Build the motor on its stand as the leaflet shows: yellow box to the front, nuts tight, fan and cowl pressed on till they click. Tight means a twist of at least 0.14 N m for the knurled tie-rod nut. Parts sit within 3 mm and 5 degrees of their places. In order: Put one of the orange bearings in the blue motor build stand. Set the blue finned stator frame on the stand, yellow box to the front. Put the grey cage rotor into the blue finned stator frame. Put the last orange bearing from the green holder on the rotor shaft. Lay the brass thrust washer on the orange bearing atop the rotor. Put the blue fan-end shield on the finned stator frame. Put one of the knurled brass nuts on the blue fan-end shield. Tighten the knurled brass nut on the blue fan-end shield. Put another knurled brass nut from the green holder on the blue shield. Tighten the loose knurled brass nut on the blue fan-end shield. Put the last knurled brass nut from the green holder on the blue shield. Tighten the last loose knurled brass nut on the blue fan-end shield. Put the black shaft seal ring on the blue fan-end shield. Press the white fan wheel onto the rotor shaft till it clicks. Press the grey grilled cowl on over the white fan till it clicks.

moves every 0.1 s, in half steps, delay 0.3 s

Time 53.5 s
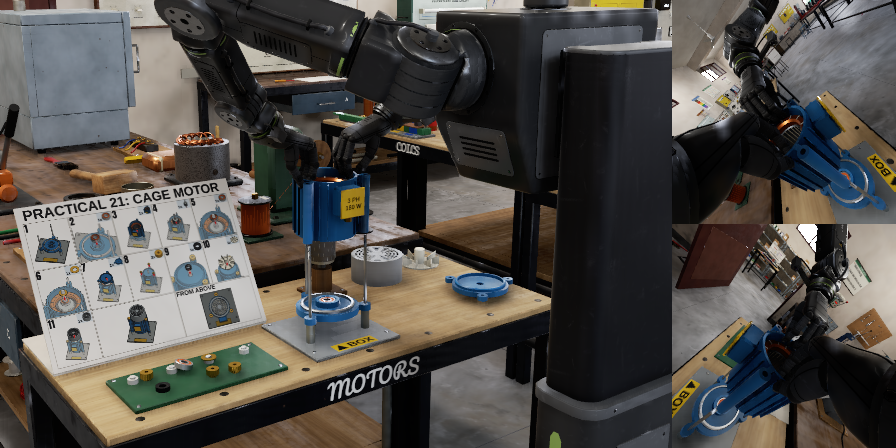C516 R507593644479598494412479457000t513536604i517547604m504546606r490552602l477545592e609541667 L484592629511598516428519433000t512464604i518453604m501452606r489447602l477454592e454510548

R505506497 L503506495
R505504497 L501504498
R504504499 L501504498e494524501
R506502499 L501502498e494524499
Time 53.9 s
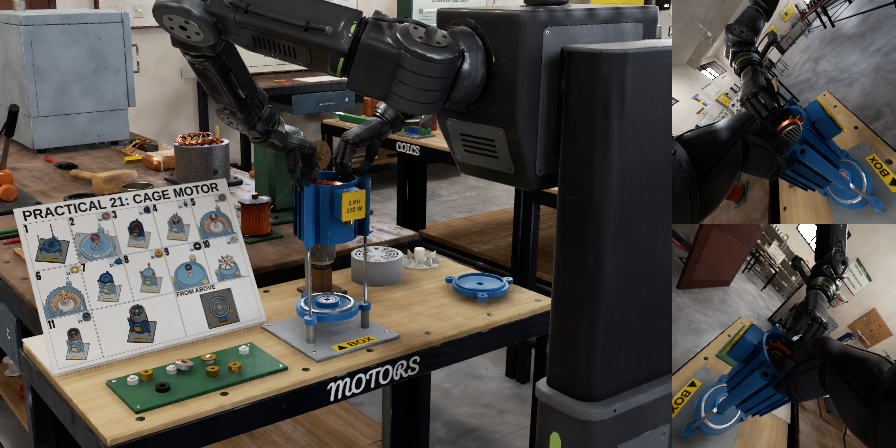C516 R507595644479598494412479457000t513536604i517547604m504546606r490553602l477545592e609542667 L485594628511598515429519433000t511464603i518453604m500452605r489447602l477454592e453512548

Le496518501
hold
L503492497m504514492
R506492499
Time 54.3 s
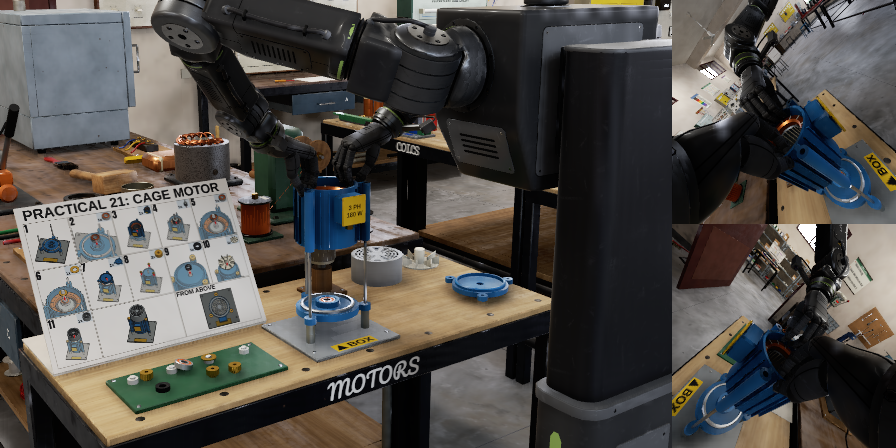C516 R507597644479598494412479457000t513536604i517547604m504546606r490553602l477545592e608542666 L484596628511598515429519433000t511464604i518453604m501452605r489447602l477454592e452515547

hold
hold
R506506499 L501506498
R506526499 L503526497
R506546499 L503546497e493552512
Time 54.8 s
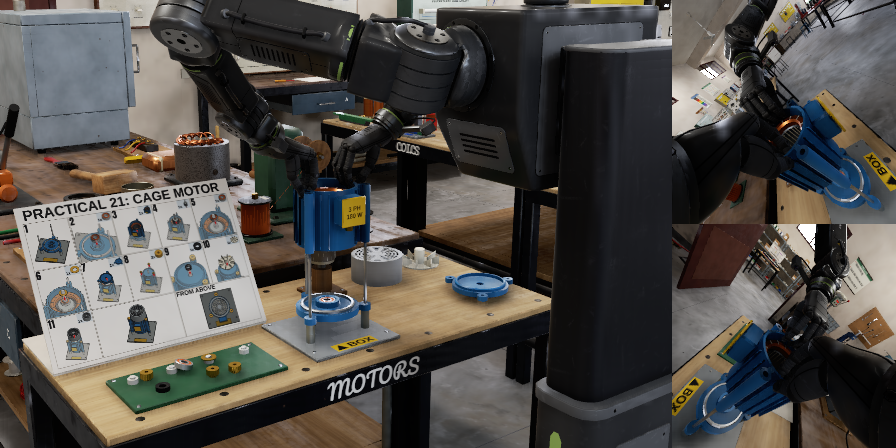C516 R507597644479598494412479457000t513536604i517547604m504546606r490553602l477545592e608543666 L484597628511598515429519433000t511464604i518453604m501453605r489447602l477454592e452515547

R504554499 L501554498t507473486i499509496m504515491e493558512
R503556497 L501556498e495556514
R505554497 L501556498e497554515
R505554497 L503554497e500550516
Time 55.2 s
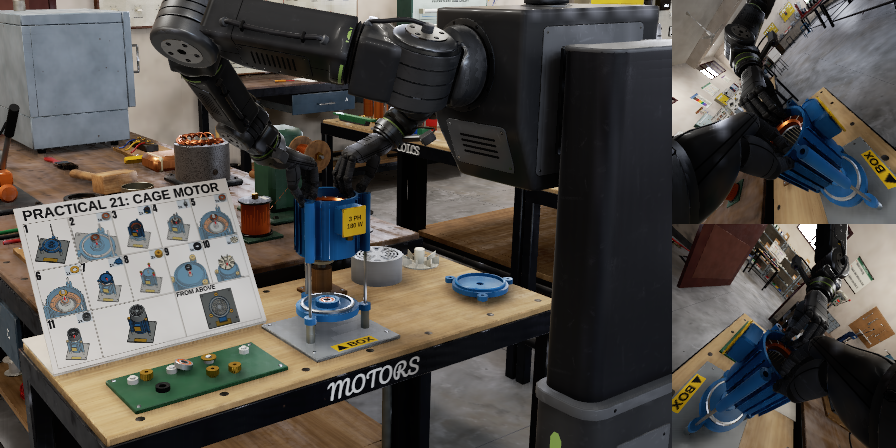C516 R507604644479598494412479457000t513536604i517547604m504546606r490553602l477545592e608547666 L485604628511598515429519433000t511464604i517453604m501453605r489447602l477454592e451521548

R506554499t507527485e494524493 L503554497e502552516
R506554499e489544488 L503554497e502552516
R506552499e489546486 L503554497e501552514
R505544497e493542487 L503544497e505544513
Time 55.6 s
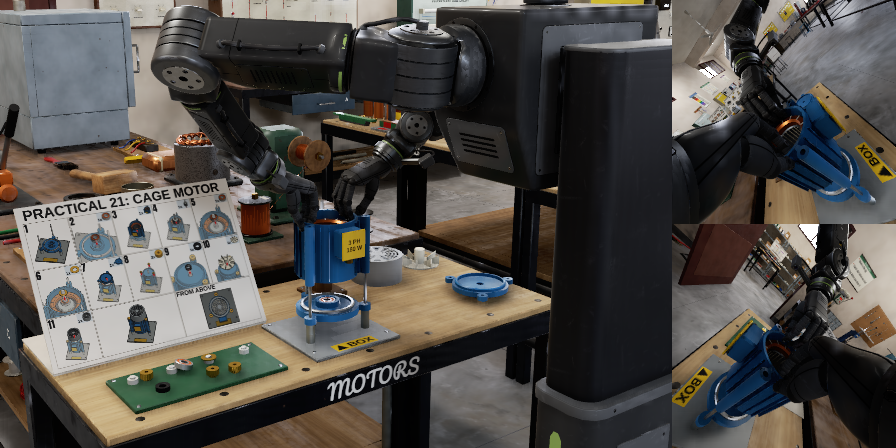C516 R507615644479598494412479457000t513536604i517547604m504546606r490553602l477545592e606553664 L484615628512598515429519433000t511464604i516453604m501453605r489447602l477454592e450530550

R506532499e491530490 L501532498e502534510
R506520499e494518493 L501520498e504526507
R506514499e495512495 L503514497e502522508
R505512497e495512495 L503512497e504520507
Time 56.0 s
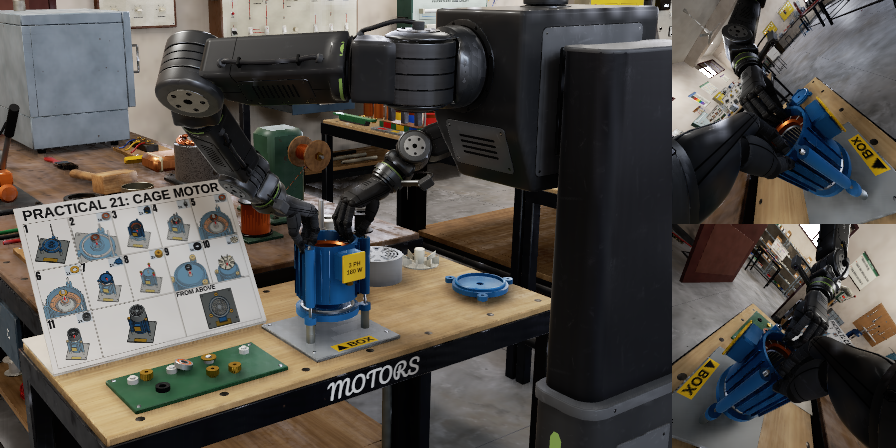C516 R507624644480598494412479457000t513536604i517547604m504546606r490553602l477545592e605559662 L484624628512598515429519433000t512464604i516453604m501453605r489447602l477454592e451537552

R505510497e495514495 L501510498e504518507
R506506499e495512495 L501506498e501514506
Re495506497 Le503510505
Lt507473485m504516490r500506497
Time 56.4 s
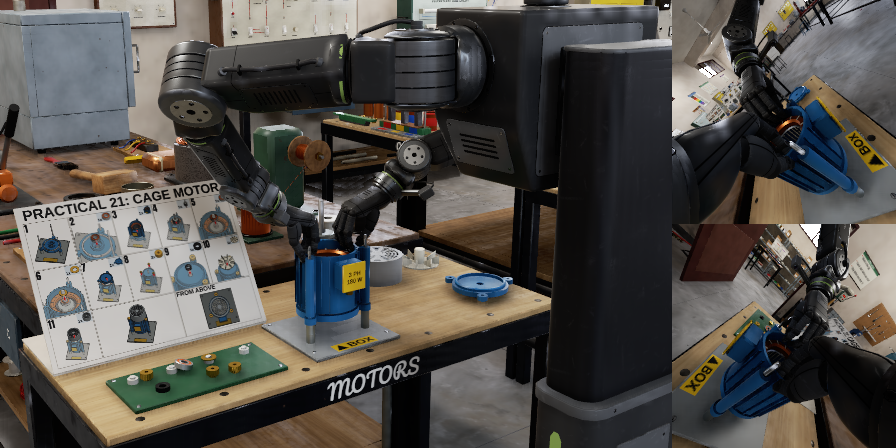C516 R507628644479598494412479457000t513536604i517547604m504546606r490553602l477545592e605562661 L484627628511598516429519433000t511464604i516453604m501453605r489447602l477454592e451540552

hold
hold
R504490499500500500500t507526486i499488494m500485491r500495498 L502492500500500500500
hold
hold
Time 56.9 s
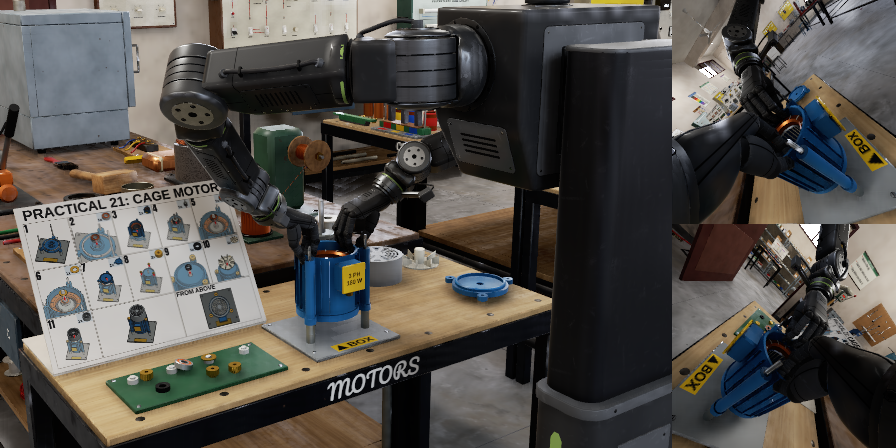C516 R507628644479598494413479457000t513536604i517548604m504546606r490553602l477545592e605562661 L484628628511598516429519433000t511464604i516453604m502453605r488447601l477454592e451541552

hold
R505490497500500500500 L503490497500500500500
hold
hold
hold
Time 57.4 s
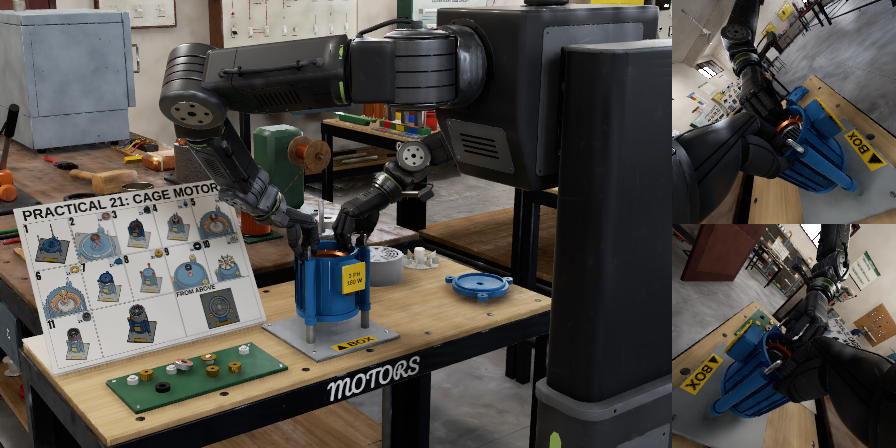C516 R507628644479598494413479456000t513536604i516547604m505546606r490553602l477545592e605562661 L484627628512598515428519433000t512464604i516453604m502453605r488447601l477454592e451540552

R505490497t506526486i501487494m500484490 L503490497500500500500
hold
L503490497
Ri499489496m502486492
Rt506525486i498490495m502488493r500496499 Lt506475486m502514491r501505498
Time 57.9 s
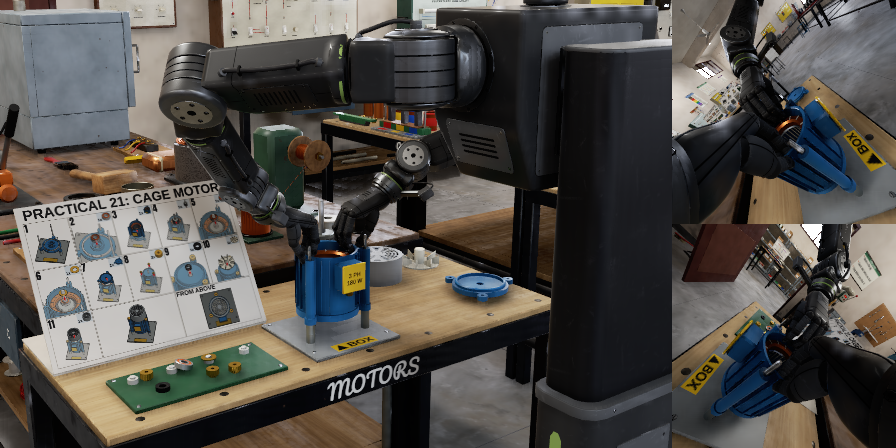C516 R507628644480598494413479456000t513536604i518547604m503546606r490553602l477545592e605562661 L484627628512598514427519434000t512464604i516453604m502453605r488447601l477454592e451540553

R504498499t503513495i499495498m502493497r500498500 L503498497t503487495i500504498m502507496r500502499
Rt501500500i501500500m501500500r501500500 Lt499500500i500499500m499500500r499500500
R503498497500500500500t500499500i501501500m499501500r500501500l500501500 Lt499501500m497498501r500499500l500499500
Rt500499500i501501500m499501500r500502499l500502500 Lt500501499i500498500m498498500r500498500l500498500
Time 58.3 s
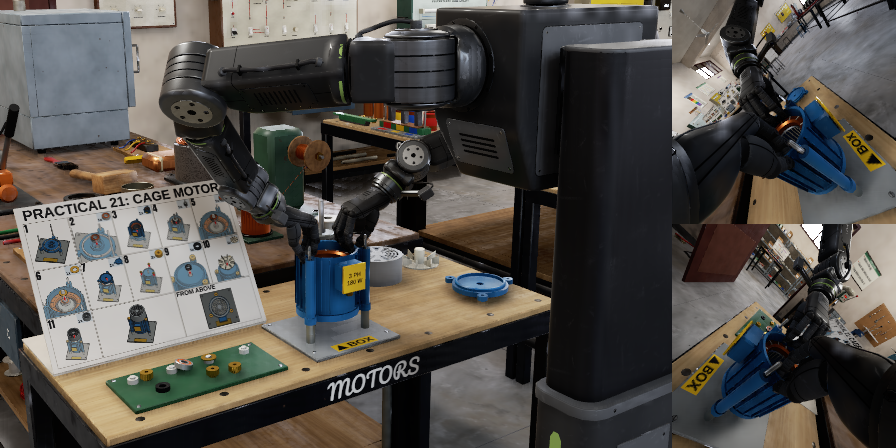C516 R507628644480598494413479456000t513535604i518548604m505546606r489553602l477545592e605562661 L484627628512598514427519434000t512464604i517452604m505453605r489447601l477454592e451540553

Rt501498499i500502499m499502499r500502499l500503500 Lt501501500i500498500m499498500r500498500l500497500
Rt501497500i500503500m499503499r500503500l500504500 Lt501502500i500497500m499497500r500497500l500496500
Rt501488500i500511501m500509499r500509500l500512500 Lt502512500i500491501m500492500r500491500l499490500
Rt501483500i499512501m500511499r500510501 Lt502517500i501489501m501490500r501490501l500491500
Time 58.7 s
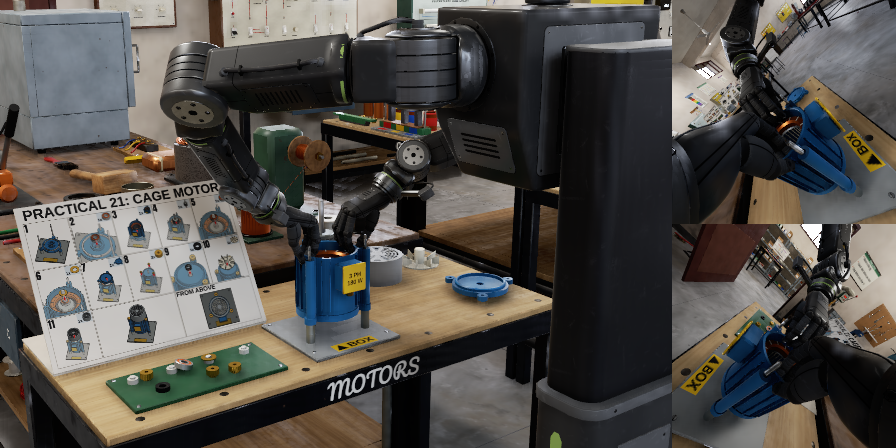C516 R507627644480598494413479456003t512533604i519549604m503548607r489554602l477546592e605562661 L485627628512598515428519434003t511467604i516450604m502451605r488445601l477453592e451540553

Rt500488500m501508500r500506500 Li501492501m501493500r501493501l500493500
Rt500496500i499502500m501503500r500501500l500505500 Lt500505500i501498500r501499500l501494500
Ri499499500r500497500 Li500501500m501499500r500502500
Ri500498500r500496500 Lt500498500r500504500
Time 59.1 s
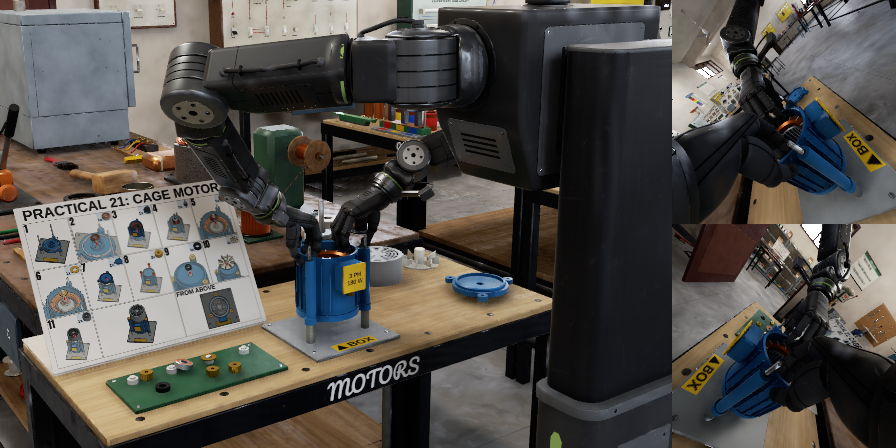C516 R507627644480598494413479456027t513520604i519560605m502558605r490564602l476558592e605562661 L485627628512598515428519434026t513480604i517440605m502442605r489436602l476443592e451540553

Lr500504500
hold
Ri500499501
hold
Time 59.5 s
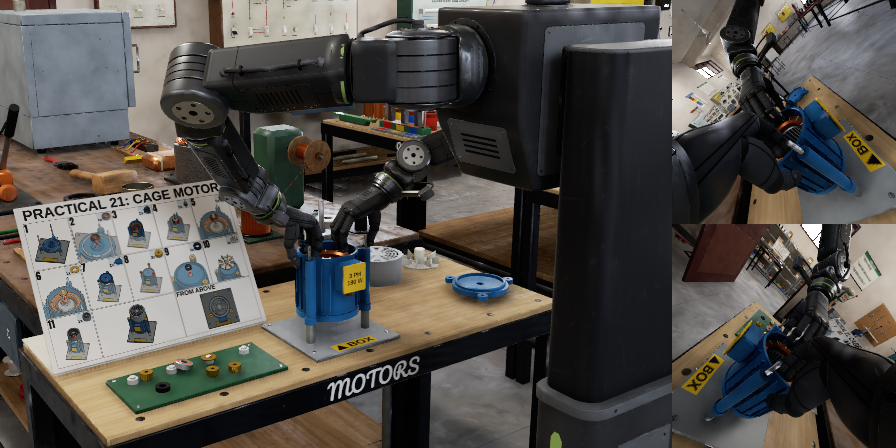C516 R507628644480598494413479456029t513519604i518560605m503560605r490561602l476561592e605562661 L485627628512598515428519433028t513481604i517440605m503440606r489438602l477438592e451540553

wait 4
R504498499500502502500
hold
R506498499
R504498499500502500500
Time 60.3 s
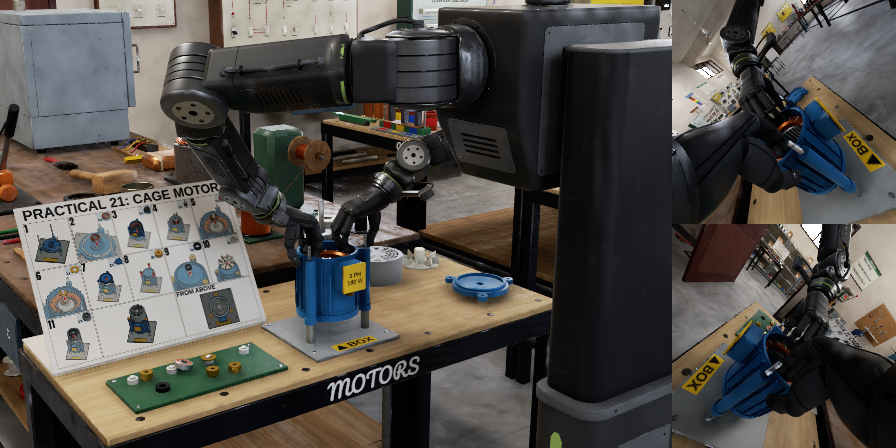C516 R507627644480598494413479456028t513519604i518559606m503560605r490560602l476561592e605562661 L485627628512598515428519434028t513481604i517440605m504440606r489440602l477438592e451540553

hold
hold
hold
R501464498 L502460500502496501500
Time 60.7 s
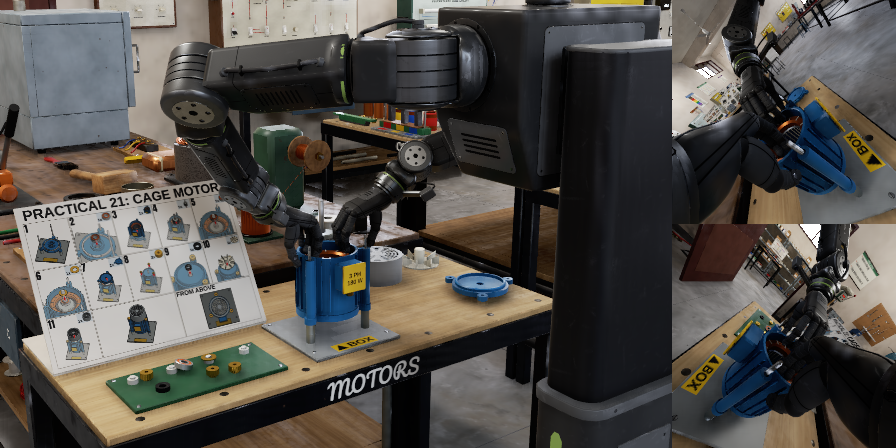C516 R508627644479598494412479457028t513519604i518559606m503560605r490560602l476561592e605562661 L485627628512598515428519434028t513481604i517440605m504440606r489440602l477438592e451540553

R502432500 L502424500502494500500
R503414505496508501500 L500402500501488496500
R505424513492516500500 L500406498497482488500
R505446521487526499500e515458513 L498424499494472481500
R505466532485532497500e512468509 L495442497493466477500
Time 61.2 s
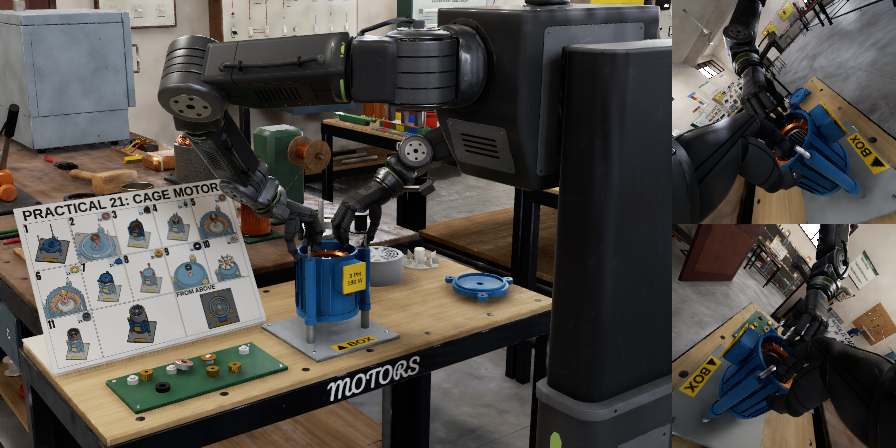C516 R508621644479598494412479457028t513519604i518559606m503560605r490560602l476561592e607557663 L484620628511598516429519432028t513481604i517440605m504440606r489440602l477438592e450533550

R504484536485536497500 L495462497492464475500
R505492540483538498500 L495476495494462475500
R506496542483540498500 L495488497494462475500
R506494542483540498500 L495494495494462475500
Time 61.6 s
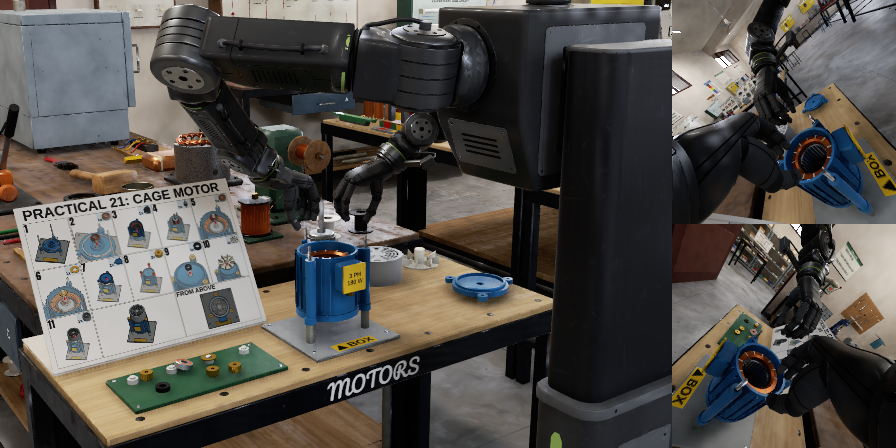C516 R508612648479597490407477473028t513519604i518559606m503560605r490560602l476561592e609551665 L484608628519597515443523421028t513481604i517440605m504440606r489440602l477438592e449527545

R505492540485540497500 L495496495492462475500
R505490538485540497500 L493494496492462475500
R507490537485540497500 L493490497492462475500
R507490537483540498500 L493484497494462475500
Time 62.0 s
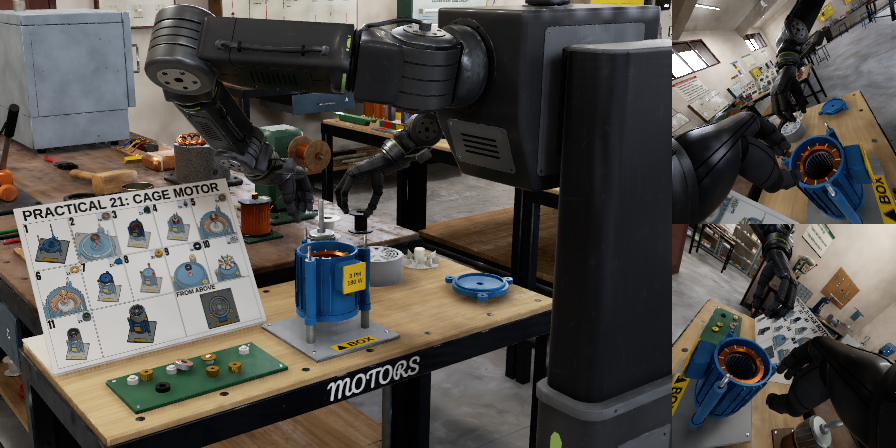C516 R509611656478596486403477497028t513519604i518559606m503560605r490560602l476561592e611549665 L483605628530594517466527410028t513481604i517440605m504440606r489440602l477438592e449528540

R507490539483540498500 L497480495494462475500
R507490539484540500500 L497478495494462475500
R507490539485540497500 L497478495494462475500
R507490537485540497500 L495478495492462475500
